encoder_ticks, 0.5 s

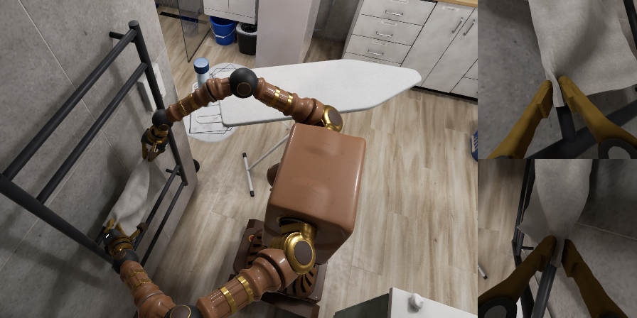R joints 124 -8 28 65 -20 -35 -61, 637 12 1049, 37 26 -89, 92 0 39, 5. L joints 122 55 35 94 12 -7 21, 623 294 1037, 71 -50 -50, -57 0 -82, 5. Torso joints 431. Camera 104 487 2017, 18 -50 -85, -94 -33 0
3461,1962,2368,2788,1815,1652,1352,5,3431,2669,2445,3121,2180,1965,2284,5,431

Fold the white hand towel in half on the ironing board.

3586,1957,2355,2914,1815,1678,1403,7,3643,2558,2229,3144,2217,1842,2444,6,431
